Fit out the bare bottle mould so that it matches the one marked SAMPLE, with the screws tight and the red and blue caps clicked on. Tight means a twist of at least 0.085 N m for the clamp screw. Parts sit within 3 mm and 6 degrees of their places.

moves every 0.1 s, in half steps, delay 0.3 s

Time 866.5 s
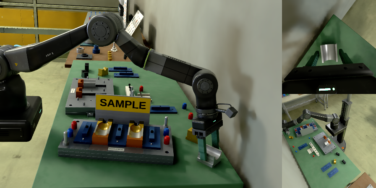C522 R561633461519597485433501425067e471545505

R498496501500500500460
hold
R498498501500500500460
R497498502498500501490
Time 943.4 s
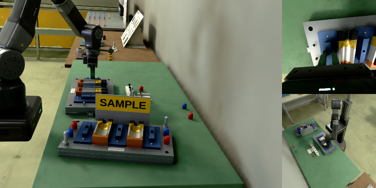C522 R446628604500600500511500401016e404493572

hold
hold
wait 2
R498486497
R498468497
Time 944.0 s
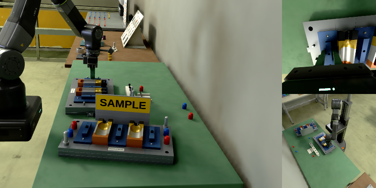C522 R446628604500600500511500401026e404494572

R514456488502486499500
R540454478500462500505
R566468470500438500500
R588486465500418500500
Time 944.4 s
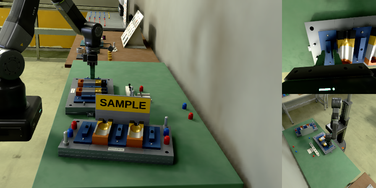C522 R446623604500600500512500401026e403492570

R597500457500408500500
R598506454500406500497
R595512454500406500500
R595516456499408498500
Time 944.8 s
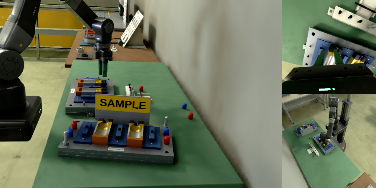C522 R462618598500600501558501419031e407491565

R586520461499416498507
R571522467501430497500
R553520475501446497500
R537514484499464498500
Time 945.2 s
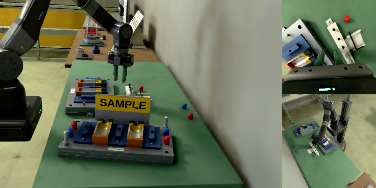C522 R483621588499600501596501473028e420497564

R520510491500478500500
hold
R501500497
hold
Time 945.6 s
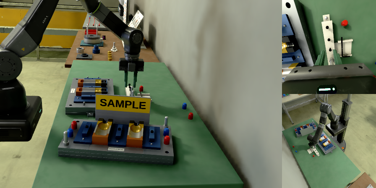C522 R494625584499600500600501509028e430502563

hold
hold
R497498499
hold
R497500499
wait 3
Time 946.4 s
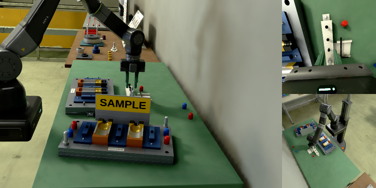C522 R494626584499600501599501511028e431503564

R497506499
R497516499499500498500
R497518499
R497512499
R499504498
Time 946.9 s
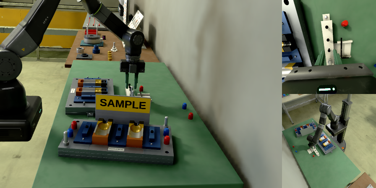C522 R494627584499600500599501511028e431503564

R499500498
R499498498502500499472
hold
hold
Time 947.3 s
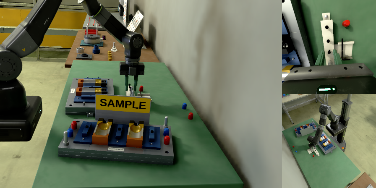C522 R494630584499600500599501511028e432505565

hold
hold
hold
hold
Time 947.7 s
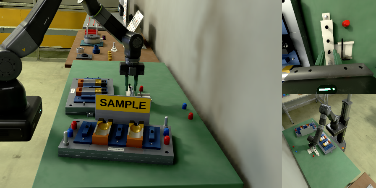C522 R494630584500600501599500511024e432504565

R499486498
R499474498
R499466498
R499470498
R499480498
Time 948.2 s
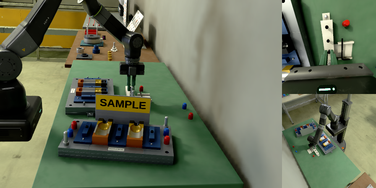C522 R494629584499600501599500511009e432504564

hold
hold
hold
R488486491500490500500
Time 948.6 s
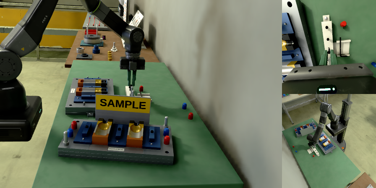C522 R494623584500600501599500511009e429502563

R476472481500478500500
R461464467500458500500
R446466452498440501500
R433472441498424501500
R423476435498414501500
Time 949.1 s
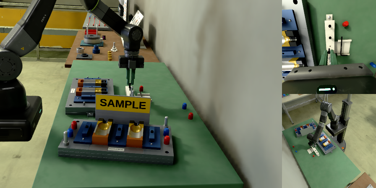C522 R492620583500600501598500518009e427499561

R419480433498408501500
R419484433498408501500
R422494434498410501500
R425500436498414501500
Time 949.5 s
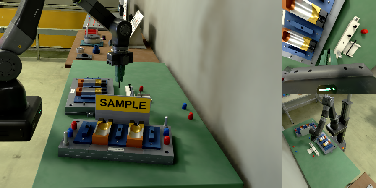C522 R479614571499600499575501566009e415491553

R435506445498424501500
R447512454498438501500
R464514468498456501500
R477514479500472500500
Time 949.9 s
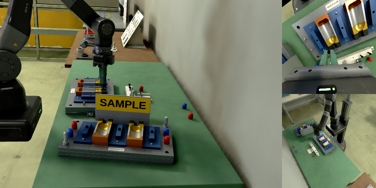C522 R462613558500600498518502598009e403484544

R488508491500486500500
hold
hold
hold
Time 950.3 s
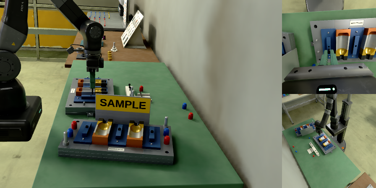C522 R454616550500600498483502599009e399483541

hold
R500502500
hold
hold
hold
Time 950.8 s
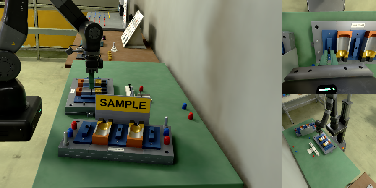C522 R454616550500600497481503598009e399483541

R497500499
R497502499
R497506499
R497508499
R497506499
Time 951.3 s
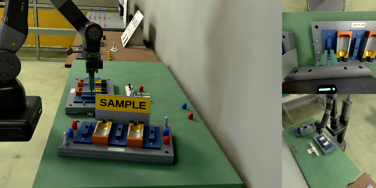C522 R453616550500600497481503598009e399483541

R498506501
hold
hold
hold
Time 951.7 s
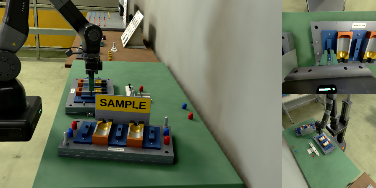C522 R453618550500600497481503598009e401483542

R499508498
R499516498
R500518500
R500514500502498499500
R500512500503498501500
